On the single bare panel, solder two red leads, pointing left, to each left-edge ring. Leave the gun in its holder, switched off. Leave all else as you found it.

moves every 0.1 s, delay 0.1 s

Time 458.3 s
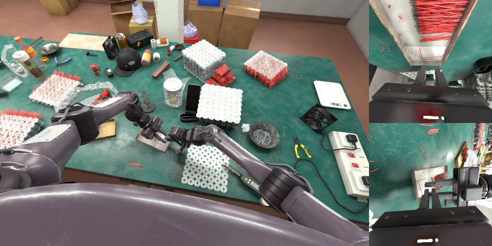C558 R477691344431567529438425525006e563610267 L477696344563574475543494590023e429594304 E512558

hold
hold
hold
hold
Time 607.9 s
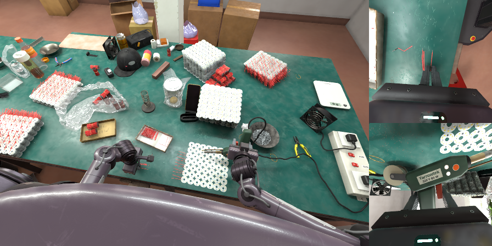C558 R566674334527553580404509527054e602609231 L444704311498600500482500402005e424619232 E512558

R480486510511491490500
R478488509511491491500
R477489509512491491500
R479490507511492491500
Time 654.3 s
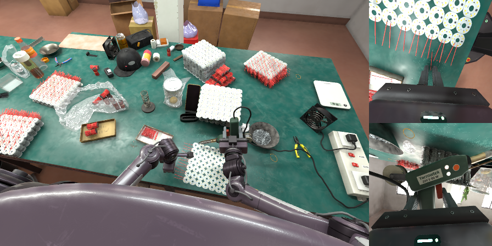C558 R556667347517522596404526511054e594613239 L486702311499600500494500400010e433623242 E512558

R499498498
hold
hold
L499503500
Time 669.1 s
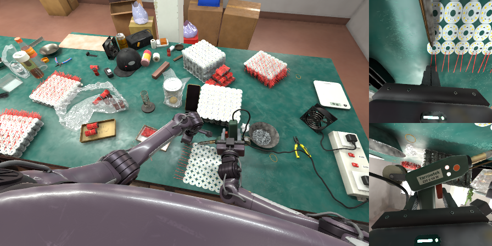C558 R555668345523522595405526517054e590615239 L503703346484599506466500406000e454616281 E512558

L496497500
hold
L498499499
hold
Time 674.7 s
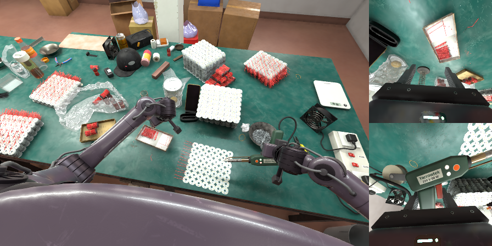C558 R591661318519583552404506526054e622586216 L468671359472589537421501438075e422614278 E512558

R521505469484506508500 L478493532507516502500
R520504468484506508500 L477493531508516502500
R519505466484505508500 L478494530508517502500
R518505465483505508500 L479494530508517502500
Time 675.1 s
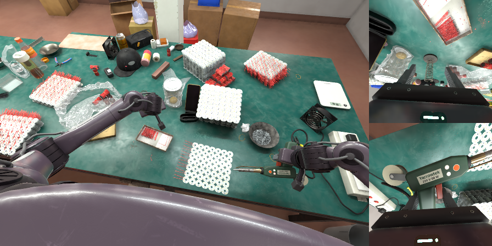C558 R601663305512595528406502533054e623583216 L459667372479582553408502460075e407601285 E512558

R517505464483506508500e506489507 L479494529508517502500
R516504465485505508500e509481506 L478495529508517502500
R510502477490503505500e505489505 L478495529508517502500
R503500491 L480496528508516502500
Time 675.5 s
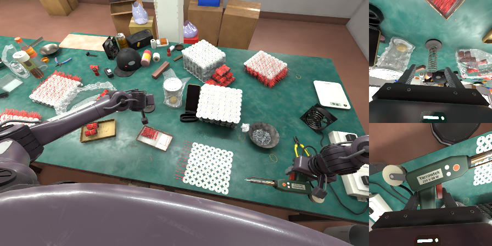C558 R609666290501600504408500540054e626577217 L449665386492575566401502486075e398590287 E512558

L487497518505510501500
L495499505502504500500
hold
hold
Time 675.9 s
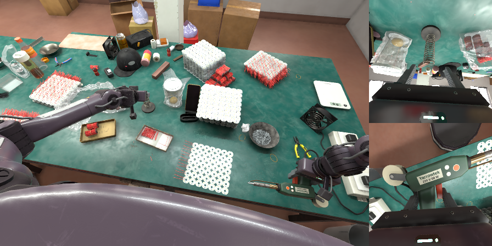C558 R610666287500600501409500540054e627576218 L443664394502570572400500502075e396587288 E512558

R500499499500500501500
hold
hold
hold
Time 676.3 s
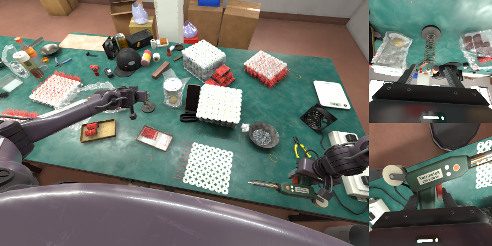C558 R610666288499600501409499541054e627576218 L443664394502570572400500502075e396587288 E512558

L501508506
L504517512
L505521515
L504521514
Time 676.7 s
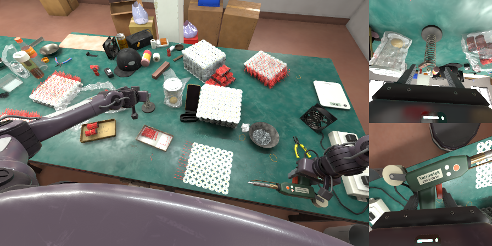C558 R610666288499600501409499541054e627576218 L444668397502570572400501502075e400589290 E512558

L501518511
R499498498 L499514509
L499512508
L499511508
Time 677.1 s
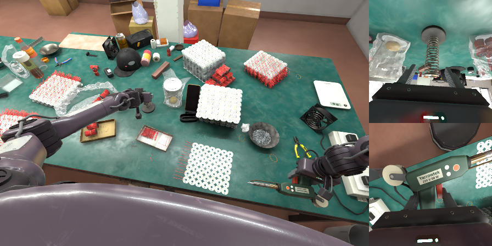C558 R610666288499600501409499540054e626576218 L445677403502570572400500502075e408594293 E512558

L499510509
L499507508
L499503504
hold
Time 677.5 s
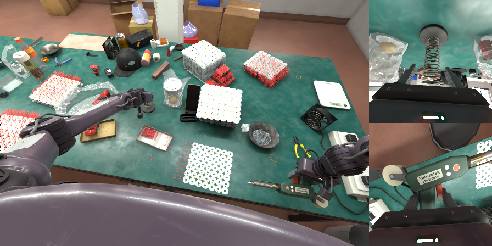C558 R610666288499600501409499541054e627576218 L445681407502570572400501502075e414596296 E512558

L499499498
L499499498500500500491
hold
hold
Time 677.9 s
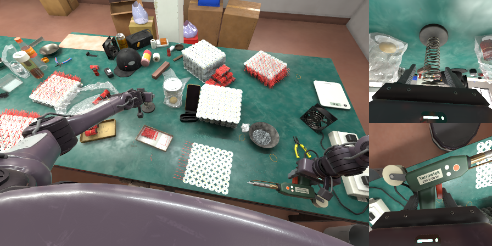C558 R610666288499600501409499540054e627576218 L445682407502570572400501502075e415596297 E512558

hold
L499499499500500500491
hold
L499499499500500500491
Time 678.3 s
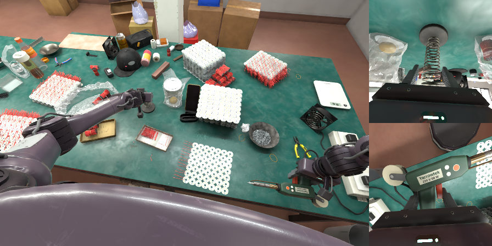C558 R610666288499600501409499541054e627576218 L445682407502570572400500502057e415596297 E512558

hold
L499499498500500500491
hold
L500500499500500500491
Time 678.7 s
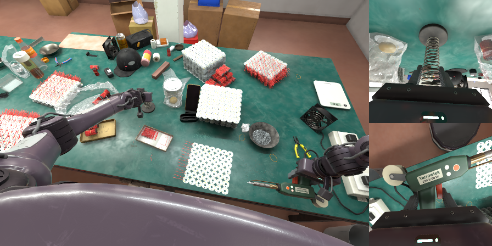C558 R610666288499600501409499540054e627576218 L445682407501570572400500502040e415596297 E512558

hold
hold
hold
hold
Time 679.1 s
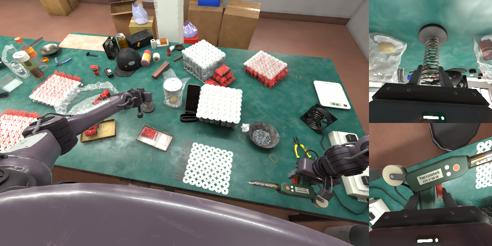C558 R610666288499600501409499541054e627576218 L445682408501570572400500502040e415596297 E512558

hold
hold
hold
hold
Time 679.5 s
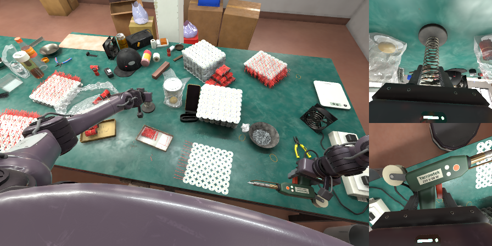C558 R610666288499600501409499541054e627576218 L445682408501570572400500502040e415596297 E512558

hold
hold
hold
L501498498
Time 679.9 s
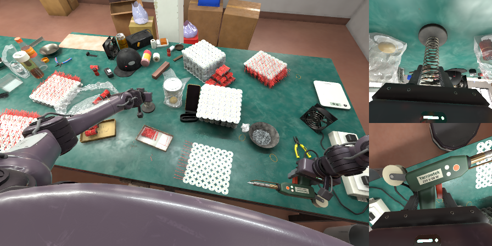C558 R610666288499600501409499541054e627576218 L445682408501570572400500502040e415596297 E512558

L500492498
L500484498
L498474497e485489499
L498470492e481488497
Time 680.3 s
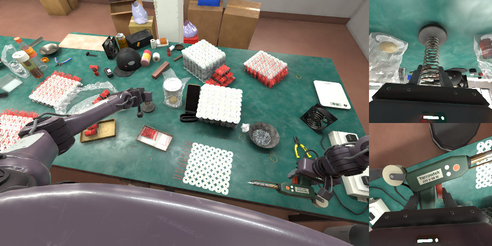C558 R610666287499600501409499540054e627576217 L445679407501570571400500502040e412595296 E512558

L497470490e482489495
L498473492e486491496
L499483496e493495499
L499493498
